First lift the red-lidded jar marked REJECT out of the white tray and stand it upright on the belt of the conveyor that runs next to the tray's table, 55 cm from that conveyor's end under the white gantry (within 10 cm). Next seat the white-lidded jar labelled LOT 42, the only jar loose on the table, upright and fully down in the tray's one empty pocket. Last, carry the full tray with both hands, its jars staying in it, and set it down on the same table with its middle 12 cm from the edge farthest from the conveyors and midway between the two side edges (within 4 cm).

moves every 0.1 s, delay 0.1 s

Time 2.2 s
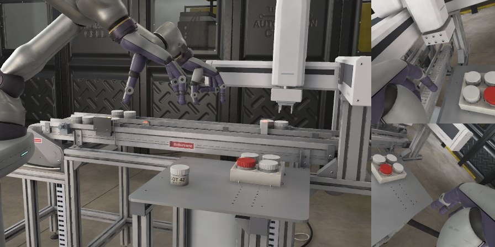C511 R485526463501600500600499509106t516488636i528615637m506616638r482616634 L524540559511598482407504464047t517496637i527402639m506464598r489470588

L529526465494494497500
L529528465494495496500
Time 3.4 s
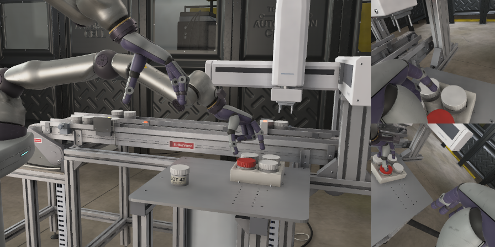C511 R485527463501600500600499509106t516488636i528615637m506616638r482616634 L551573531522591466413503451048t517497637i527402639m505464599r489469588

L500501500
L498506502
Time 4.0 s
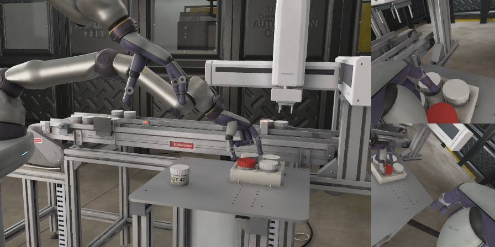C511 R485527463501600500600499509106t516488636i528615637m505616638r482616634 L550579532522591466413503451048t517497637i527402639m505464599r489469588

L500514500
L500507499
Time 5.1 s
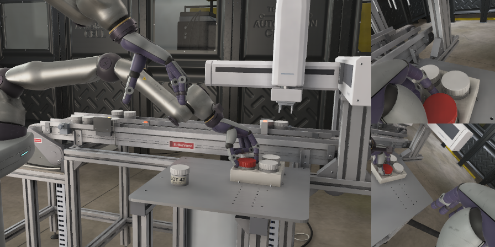C511 R485527463501600500600499509106t516488636i528615637m505616638r482616634 L550584532522591466413503451030t517484637i526413638m505464598r489469588

Lt501480497i498520496m500502495
Li499518497m500502495r500501495
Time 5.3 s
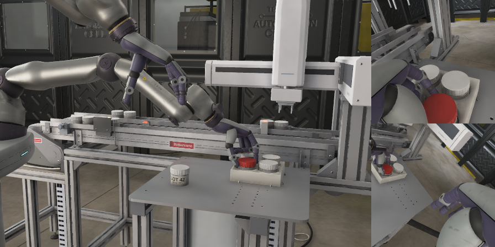C511 R485527463501600500600499509106t516488636i528615637m505616638r482616634 L550584532522591466413503451025t516482636i525416638m505465595r489471585

Lt502480497i498520496m500502495r500501495
Lm500502495r500501495
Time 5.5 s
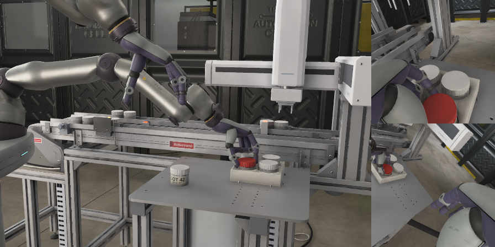C511 R485527463501600500600499509106t516488636i528615637m505616638r482616634 L550584532522591466413503451024t516481636i525417638m505466592r489471582

Lm500502495r500501495
L500499500m500501495r500501495
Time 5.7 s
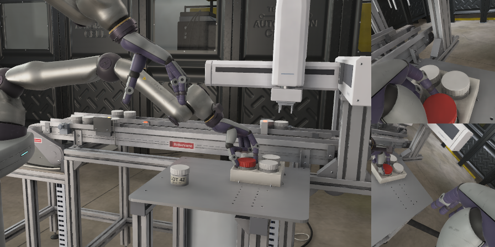C511 R485527463501600500600499509106t516488636i528615637m506616638r482616634 L550584532522591466413503451023t516481637i525417638m505468589r489472578

L500494500m500501495r500501495
L500486500m500501495r500500495
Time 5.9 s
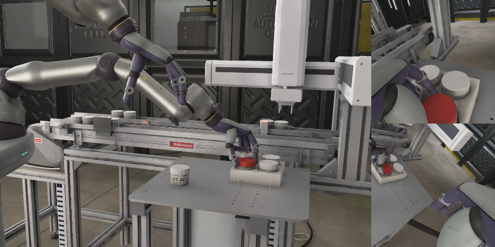C511 R485527463501600500600499509106t516488636i528615637m505616638r482616634 L550583532522591466413503451022t515481637i525417638m505469585r489473574

L500478500
L500472500t504480496i498519496m500500497r500499497
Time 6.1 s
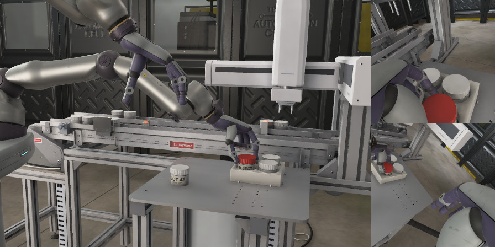C511 R485527463501600500600499509106t516488636i528615637m505616638r482616634 L550580532522591466413503451022t515481637i525417638m506469582r489473572

L500471500
L500474500m500499498
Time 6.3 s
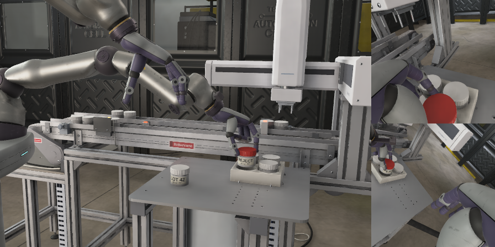C511 R485527463501600500600499509106t516488636i528615637m506616638r482616634 L550573532523591466413503451022t515481636i525417638m506469581r489472570

L500484500
L500494500
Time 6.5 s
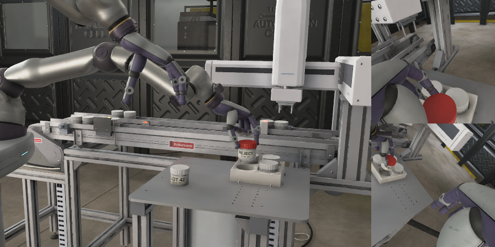C511 R485527463501600500600499509106t516488636i528615637m506616638r482616634 L550568532523591466413503451022t515481636i525417638m506469580r489472570

hold
hold
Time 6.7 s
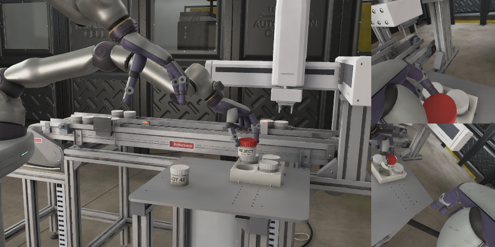C511 R485527463501600500600499509106t516488636i528615637m505616638r482616634 L550568532522591466413503451022t515481636i525417638m505468579r489472570

hold
L491492511500498500500
L481484522500496500500
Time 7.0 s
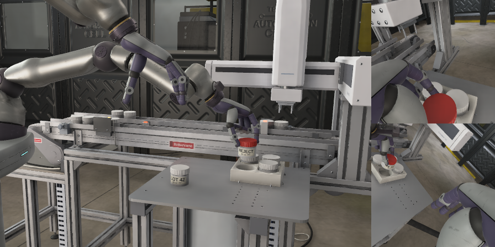C511 R485527463501600500600499509106t516488636i528615637m505616638r482616634 L549568532522591466413503451022t516481636i525417638m505468579r489472570

L472481531500494500500
L467486533500492500500t504481497m500500499
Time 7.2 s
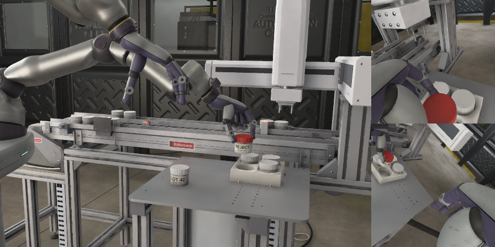C511 R484526464501600500600499509106t516488636i528615637m505616638r482616634 L546564537524591467414504448022t516481636i525417638m505468579r489472570

L464490537499491500500
L463495537499490501500
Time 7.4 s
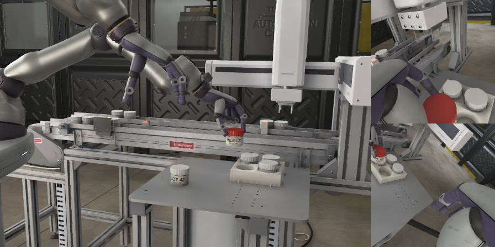C511 R485527463501600500600499509106t516488636i528615637m506616638r482616634 L537560545527591469419505442022t516481637i525417638m506468579r489472570

L464499538500489501500
L464501539500489501500
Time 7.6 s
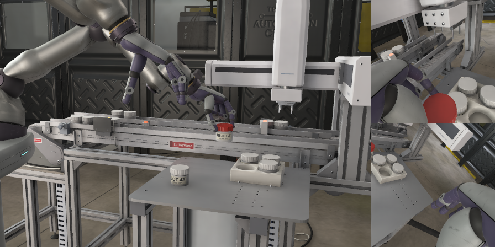C511 R485527463501600500600499509106t516488636i528615637m505616638r482616634 L531559552529591470422504437022t516481637i525417638m506468579r489472570

L465501540500489501500
L466500540500489501500
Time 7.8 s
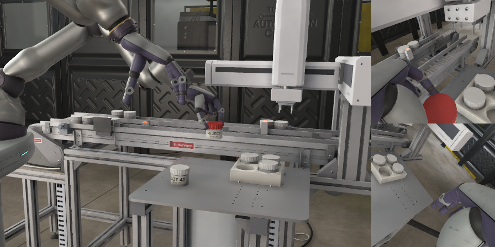C511 R485527463501600500600499509106t516488636i528615637m505616638r482616634 L522560562532591473429504429022t516481637i525417638m506468579r489472570

L470501542500489501500
L473502545500490501500
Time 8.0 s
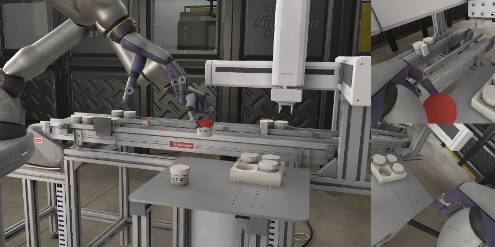C511 R485527463501600500600499509106t516488636i528615637m506616638r482616634 L516559569533591475434504425022t516481637i525417638m505468579r489472570

L479502548500491501500
L486502549500493501500
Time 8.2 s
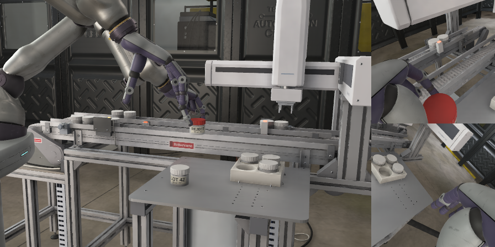C511 R485527463501600500600499509106t516488636i528615637m505616638r482616634 L511560578535591478440504420022t516481637i525417638m506468579r489472570

L494503549500495501500
L500502547
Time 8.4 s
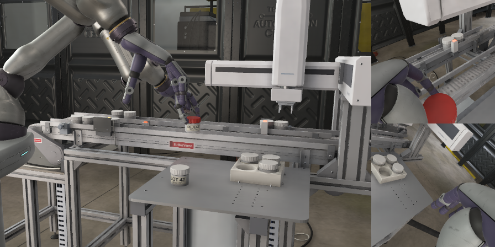C511 R485527463501600500600499509106t516488636i528615637m506616638r482616634 L507560589536591480444503417022t516481637i525417638m506468579r489472570

L504502538
L505502527
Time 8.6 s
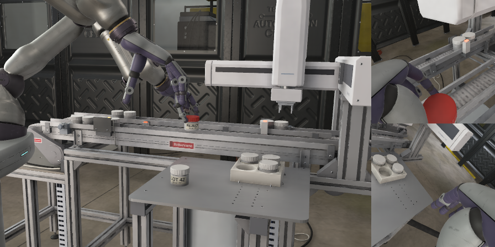C511 R485527463501600500600499509106t516488636i528615637m505616638r482616634 L507561600536591480446503416022t516481637i525417638m505468579r489472570

L503502514
hold
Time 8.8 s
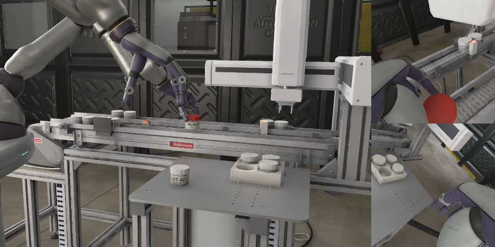C511 R485527463501600500600499509106t516488636i528615637m505616638r482616634 L508561606536591480446503416022t516481637i525417638m505468579r489472570

hold
L500500500
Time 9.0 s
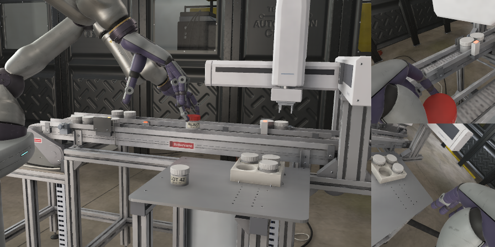C511 R485527463501600500600499509106t516488636i528615637m505616638r482616634 L508561607536591480446503416022t516481637i525417638m506468579r489472570

hold
L500505500
L500510499
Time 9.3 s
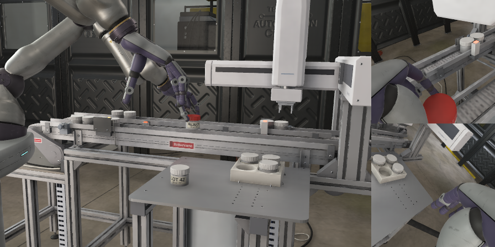C511 R485527463501600500600499509106t516488636i528615637m506616638r482616634 L509562607536591481446503416022t516481637i525417638m506468579r489472570

L500514499
L500515500
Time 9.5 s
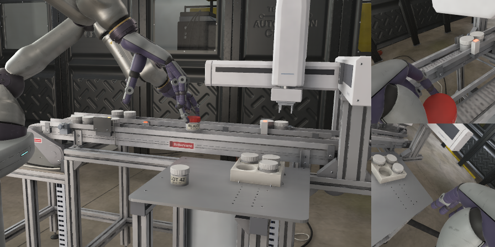C511 R485527463501600500600499509106t516488636i528615637m506616638r482616634 L509564607536591480446503416022t516481637i525417638m505468579r489472570

L500514500
L500510500t503485498i499514498
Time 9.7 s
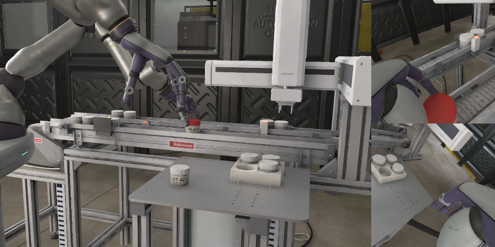C511 R485527463501600500600499509106t516488636i528615637m505616638r482616634 L509568607536591481446503416022t516481637i525417638m505468579r489472570

L500506500t501495500i499505500
Lt500501500i500499500
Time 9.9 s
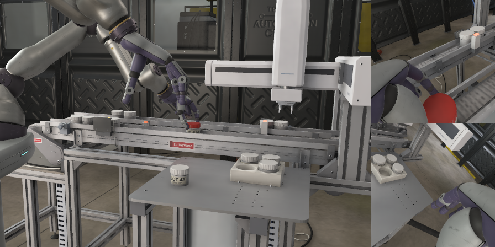C511 R485527463501600500600499509106t516488636i528615637m506616638r482616634 L509569607536591481446503416023t516481637i525416638m505468579r489472570

Lt500501500
Lt500502500i500499500
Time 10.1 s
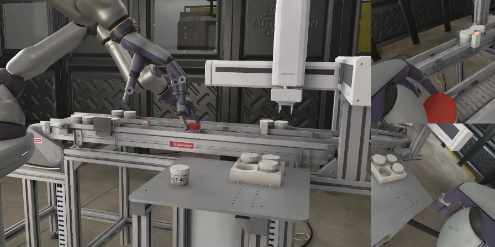C511 R485527463501600500600499509106t516488636i528615637m506616638r482616634 L509570607536591481446503416025t516483637i526414638m505468579r489472570

Lt500502500i500498500
Lt500506500i500495500m500500503r500500503
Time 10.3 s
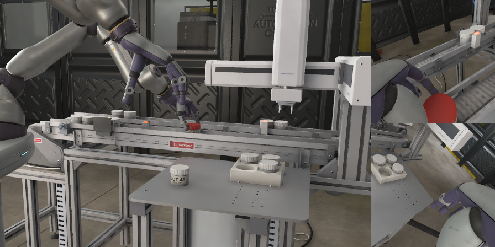C511 R485527463501600500600499509106t516488636i528615637m505616638r482616634 L509570607536591481446503416026t516484637i526414638m505468579r489472570

Lt500511500i501489500m500498510r500499510
Lt500511500i501489500m500498513r500499512
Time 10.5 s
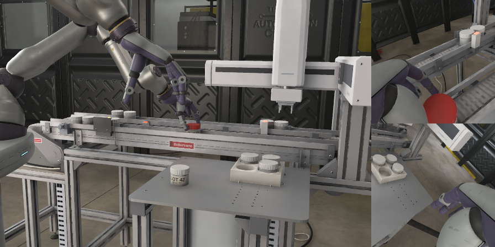C511 R485527463501600500600499509106t516488636i528615637m506616638r482616634 L509570607536591481446503416031t516487637i526411638m506468580r489472572

Lm500497513r500498510
Lm500497509r500498508
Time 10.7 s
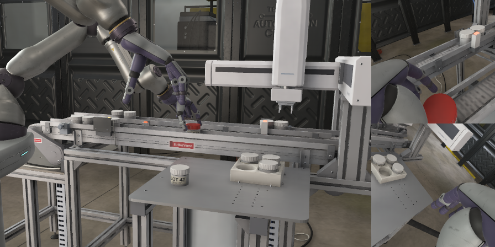C511 R485527463501600500600499509106t516488636i528615637m506616638r482616634 L509570607536591481446503416044t516495637i527403638m505467590r489471581

Lm500498506
Lr500499503
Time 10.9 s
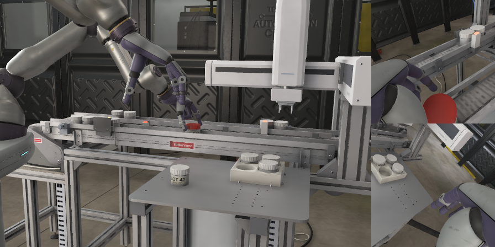C511 R485527463501600500600499509106t516488636i528615637m505616638r482616634 L509570607536591481446503416047t516497637i527401638m505464597r489470587

Lm500499502r500500502
Lr500500501
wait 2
L500499500
hold
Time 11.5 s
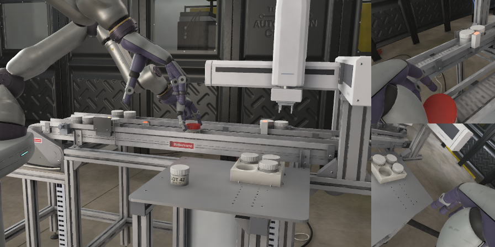C511 R485527463501600500600499509106t516488636i528615637m505616638r482616634 L509570607536591481446503416048t516497637i527401638m505464598r489470588

L500500500
hold
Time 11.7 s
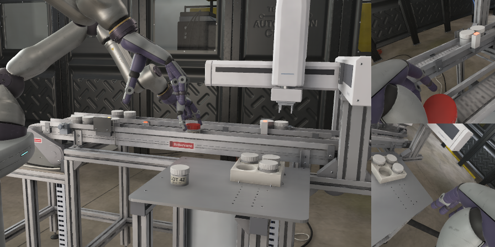C511 R485527463501600500600499509106t516488636i528615637m505616638r482616634 L509570607536591481446503416048t516497637i527401638m505464598r489470588

L500498500
L500487500
L499476497
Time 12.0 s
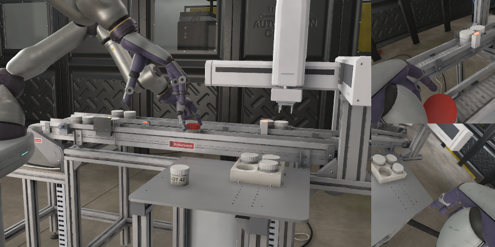C511 R485527463501600500600499509106t516488636i528615637m505616638r482616634 L509569607536591481446503416048t516497637i527401638m506464598r489470588

L496475482
L492480467500502500500
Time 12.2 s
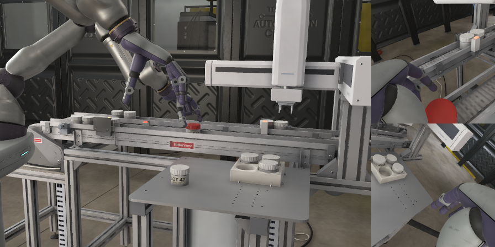C511 R485527463501600500600499509106t516488636i528615637m506616638r482616634 L508564606536591480446503416048t516497637i527401638m506464598r489470588

L490489457501506500500
L489496453501509501500
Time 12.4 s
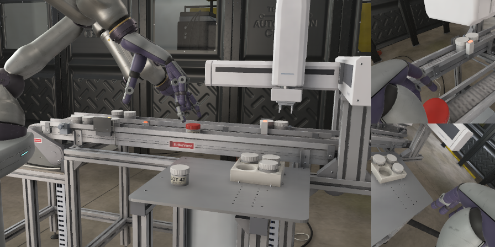C511 R485527463501600500600499509106t516488636i528615637m505616638r482616634 L506559597536591480444504417048t516497637i527401638m506464598r489470588

L490500451501512501500
L492501452501514501500
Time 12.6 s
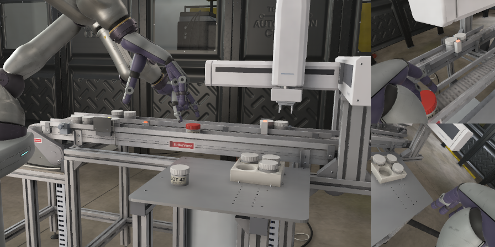C511 R485527463501600500600499509106t516488636i528615637m506616638r482616634 L504559586533592478438504422048t516497637i527401638m506464598r489470588

L494503451501516502500
L495505451501517502500
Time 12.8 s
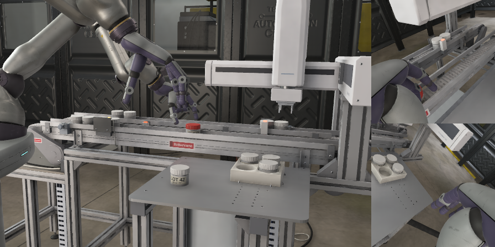C511 R485527463501600500600499509106t516488636i528615637m505616638r482616634 L502559578531592476432504427048t516497637i527401638m505464598r489470588

L496506450501517501500
L498507451502517501500
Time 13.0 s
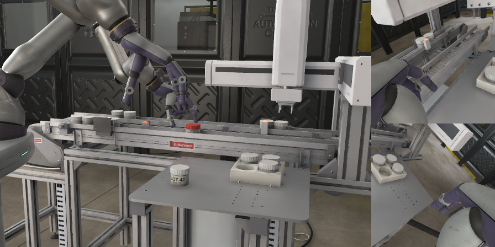C511 R485527463501600500600499509106t516488636i528615637m506616638r482616634 L501560567526593474423504437048t516497637i527401638m506464598r489470588

L499508450501517501500
L500508451501516501500
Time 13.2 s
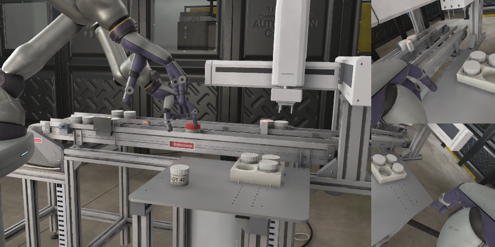C511 R485527463501600500600499509106t516488636i528615637m505616638r482616634 L500562553521594472414504450048t516497637i527401638m505464598r489470588

L499510451501514501500
L500511452501513501500
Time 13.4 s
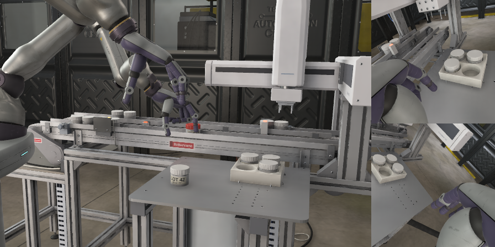C511 R485526463501600500600499509106t516488636i528615637m506616638r482616634 L500564545518594471409504458048t516497637i527401638m506464598r489470588

L499514455500510501500
L499517459500507500500
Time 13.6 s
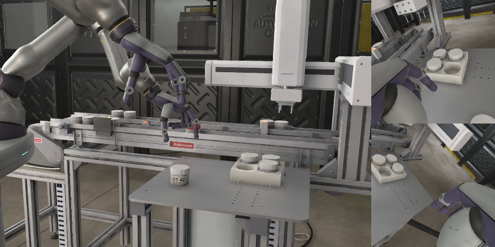C511 R485526463501600500600499509106t516488636i528615637m506616638r482616634 L499566535514594470406504467048t516497637i527401638m506464598r489470588

L499518470
L499517481
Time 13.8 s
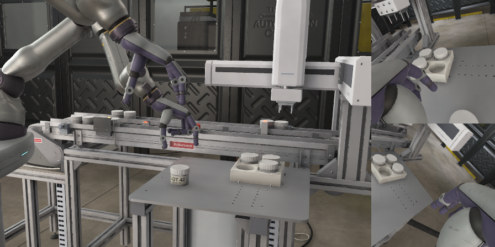C511 R485526463501600500600499509106t516488636i528615637m506616638r482616634 L499570525512595470404503473048t516497637i527401638m506464598r489470588

L499511491
hold
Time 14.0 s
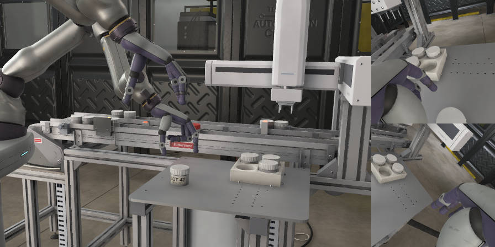C511 R485526463501600500600499509106t516488636i528615637m505616638r482616634 L499574521512595470404504473048t516497637i527401638m506464598r489470588

hold
hold
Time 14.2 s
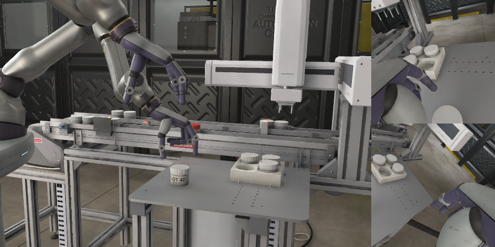C511 R485527463501600500600499509106t516488636i528615637m506616638r482616634 L499575520512594470404504473048t516497637i527401638m506464598r489470588

L501507499
L502515497
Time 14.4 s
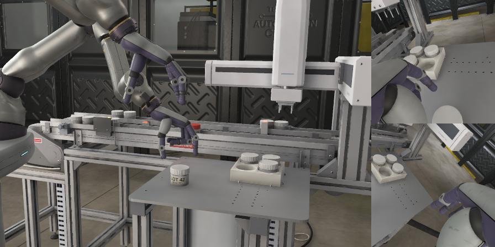C511 R485526463501600500600499509106t516488636i528615637m506616638r482616634 L499575520512594469404504473048t516497637i527401638m505464598r489470588

L502520497
L501520499
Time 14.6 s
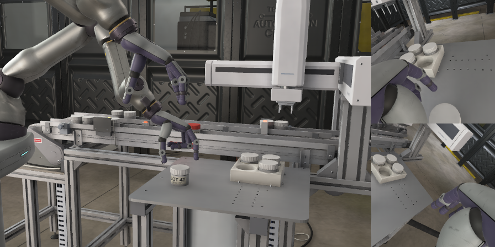C511 R485526463501600500600499509106t516488636i528615637m505616638r482616634 L499579519512594469404504473048t516497637i527401638m505464598r489470588

L500518500
L500514500
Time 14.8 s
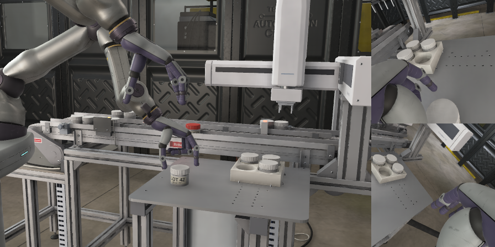C511 R485526463501600500600499509106t516488636i528615637m505616638r482616634 L499584519512594469404503473048t516497637i527401638m505464598r489470588

L500507500
L500502500
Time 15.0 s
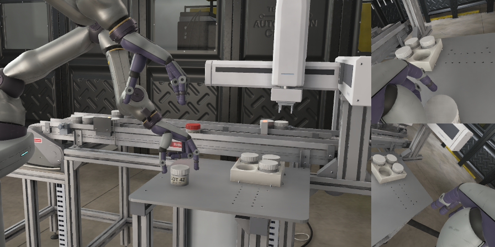C511 R485527463501600500600499509106t516488636i528615637m506616638r482616634 L499586519512594469404504473048t516497637i527401638m506464598r489470588

hold
Lt501497500i500503500
Lt500492500i499508500
L500501500t500488500i499512500
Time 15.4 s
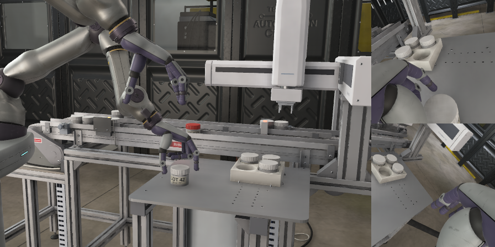C511 R485527463501600500600499509106t516488636i528615637m505616638r482616634 L499586519512594469404504473047t516496637i527402638m506464598r489470588

Lt500489500i499512500
Lt500490500i499510500
